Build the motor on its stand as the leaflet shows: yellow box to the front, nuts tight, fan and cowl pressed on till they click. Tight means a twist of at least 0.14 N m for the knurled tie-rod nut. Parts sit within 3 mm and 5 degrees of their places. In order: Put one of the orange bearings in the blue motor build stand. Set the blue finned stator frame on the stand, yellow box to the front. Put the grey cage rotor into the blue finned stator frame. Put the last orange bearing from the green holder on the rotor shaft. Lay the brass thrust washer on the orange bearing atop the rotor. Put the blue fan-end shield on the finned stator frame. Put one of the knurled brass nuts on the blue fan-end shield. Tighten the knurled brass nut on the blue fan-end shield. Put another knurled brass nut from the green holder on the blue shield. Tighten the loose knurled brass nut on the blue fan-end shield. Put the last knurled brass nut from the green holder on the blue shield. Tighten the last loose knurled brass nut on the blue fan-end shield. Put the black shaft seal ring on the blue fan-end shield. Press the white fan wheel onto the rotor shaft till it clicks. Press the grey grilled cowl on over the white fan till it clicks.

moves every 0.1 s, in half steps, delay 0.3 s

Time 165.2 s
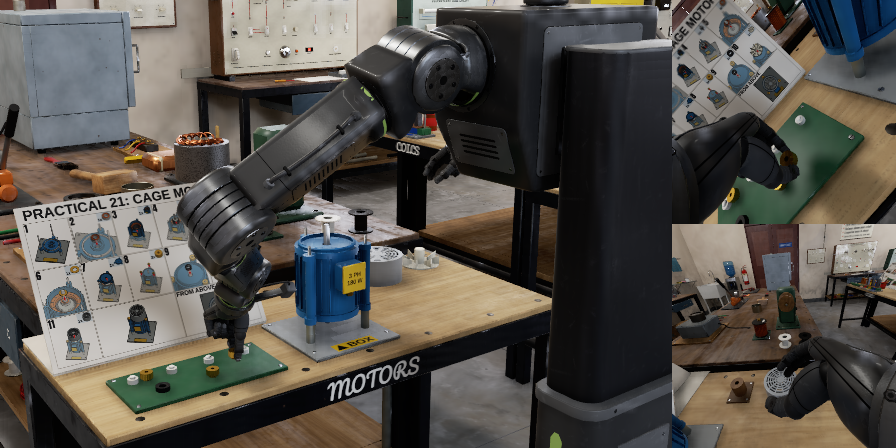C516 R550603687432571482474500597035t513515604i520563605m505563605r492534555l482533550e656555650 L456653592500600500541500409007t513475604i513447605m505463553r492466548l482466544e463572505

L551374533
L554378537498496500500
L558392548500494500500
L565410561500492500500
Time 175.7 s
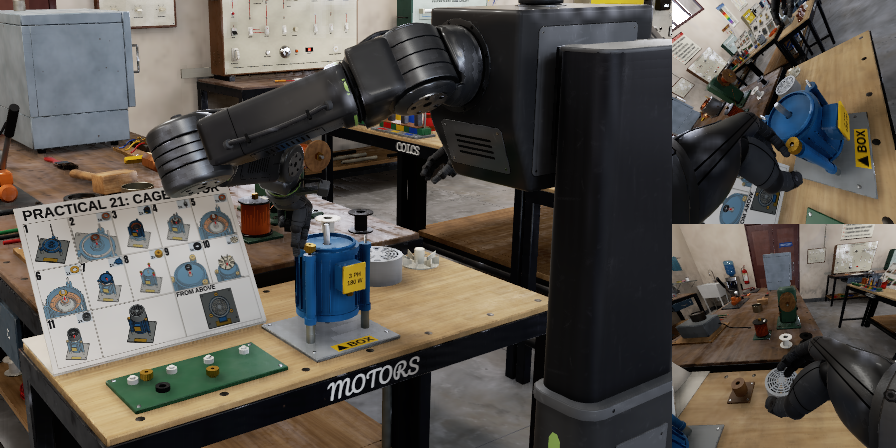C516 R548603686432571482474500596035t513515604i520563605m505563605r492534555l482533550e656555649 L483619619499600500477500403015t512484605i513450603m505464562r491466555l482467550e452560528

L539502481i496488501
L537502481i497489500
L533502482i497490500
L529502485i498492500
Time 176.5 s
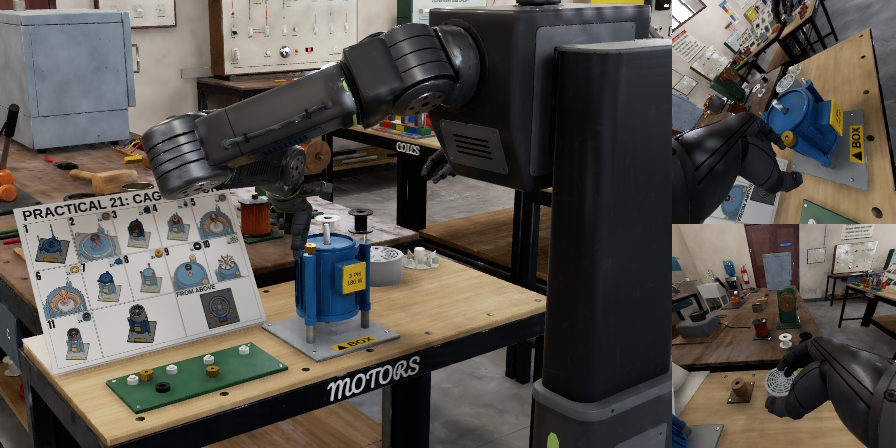C516 R549603687432571482474500597035t513515604i520563605m505563605r492534555l482533550e657555649 L483619615498600501479500402023t512484605i511434605m505464562r491466555l482467550e452558524

L508502506i501502501
L504502509i501503501
L505502511
L506502515i501502500
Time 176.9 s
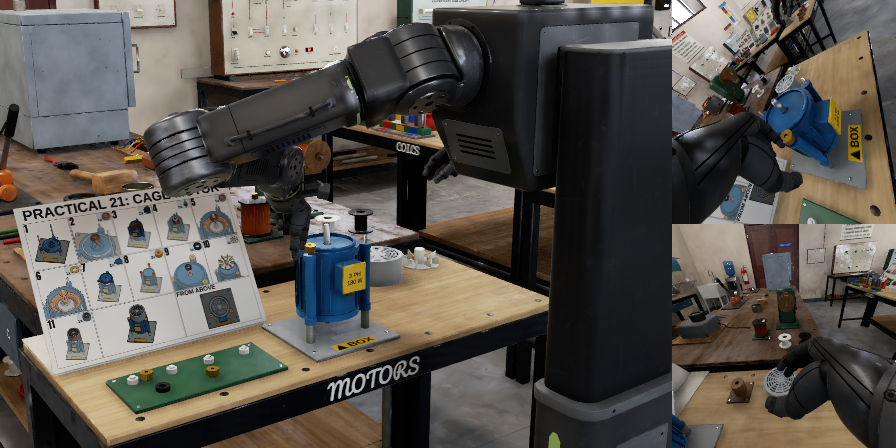C516 R550603687432571482474500597035t513515604i520563605m505563605r492534555l482533550e656555649 L482619615499600501478500402023t512484605i511433605m505464562r491466555l482467550e452558524

L508502517i501501500
L510502516i502501500
L513500513i502500500
L517498512
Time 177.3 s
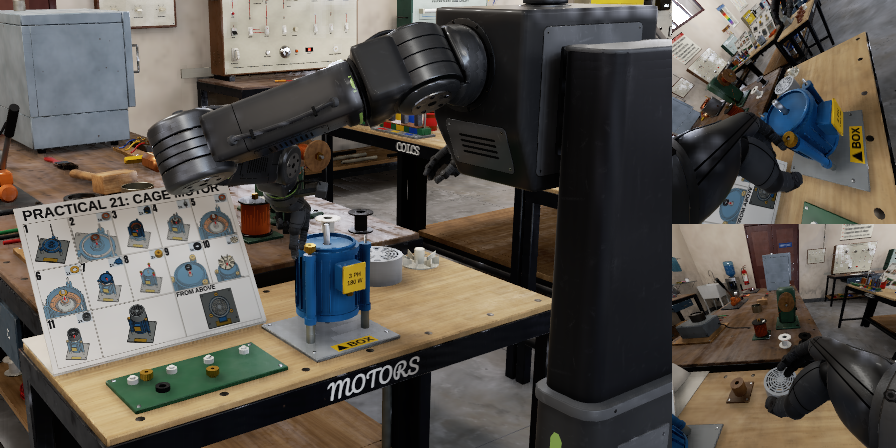C516 R550603686432571482474500597035t513515604i520563605m505563605r492534555l482533550e656555649 L482619617499600500476500403021t512484605i511437606m505464562r491466555l482467550e452559526

L520498508
L521498503i501501499
L516500500i501502499
hold
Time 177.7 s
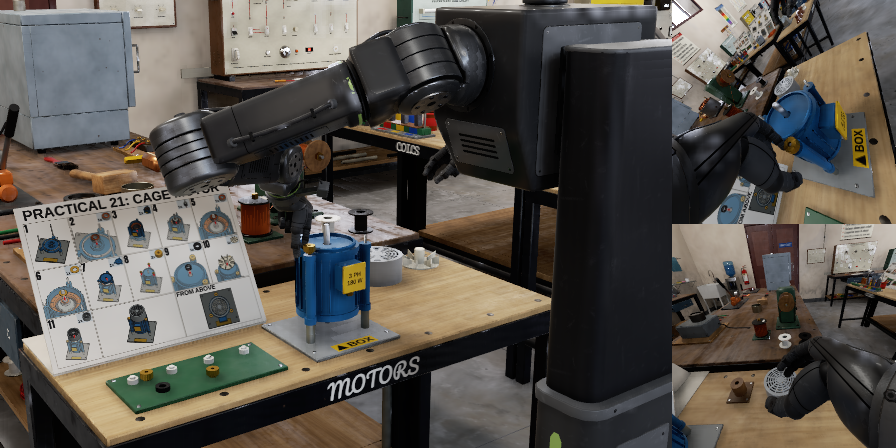C516 R550603687432571482474500597035t513515604i520563605m505563605r492534555l482533550e656555649 L484619619500600500476500403021t512484605i512436606m505464562r491466555l482467550e452560528

hold
hold
L507500494i500502500
L510498491
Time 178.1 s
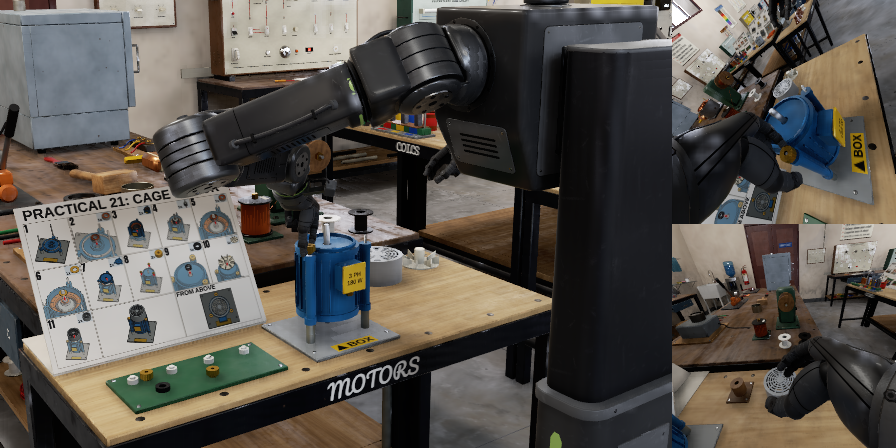C516 R550603687432571482474500597035t513515604i520563605m505563605r492534555l482533550e656555649 L486619620499600500476500403021t512484605i513437605m505464562r491466555l482467550e452561529

L513498487
L513498485i500503500
L508500482
L504500481i500504500
L497500480i500504500
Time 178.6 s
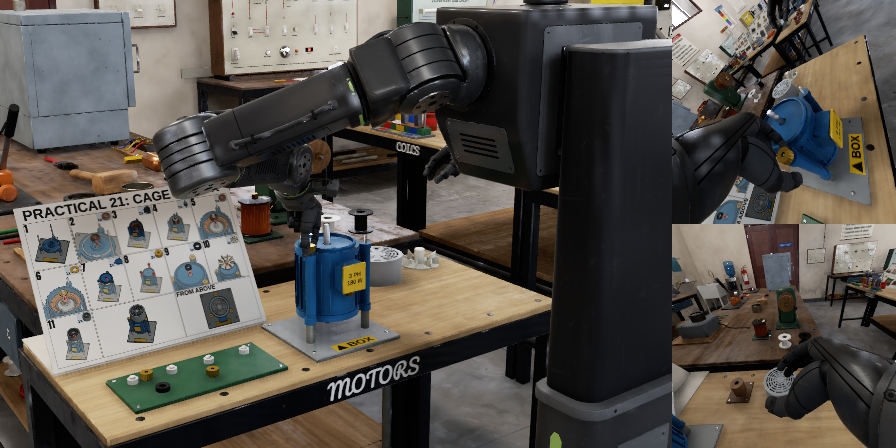C516 R550603687432571482474500597035t513515604i520563605m505563605r492534555l482533550e656555649 L487619619499600500476500403022t512484605i513436605m505464562r491466555l482467550e453561528

L494500481i500505500
L488500482
L484500485i499507500
L479500488i499507499
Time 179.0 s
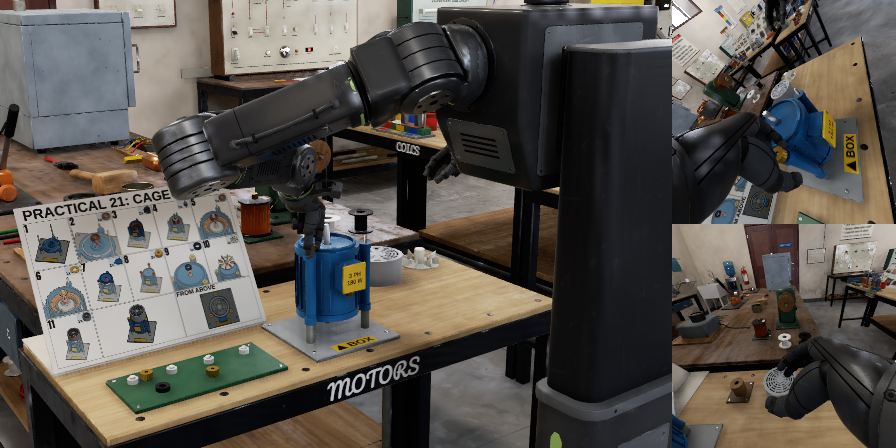C516 R550603687432571482474500597035t513515604i520563605m505563605r492534555l482533550e656555649 L488619616500600500475500403022t512484605i513435606m505464562r491466555l482467550e452560526

L474502494i498508499
L471502499i498509498
L470502503i497508498
L469502509i496509498
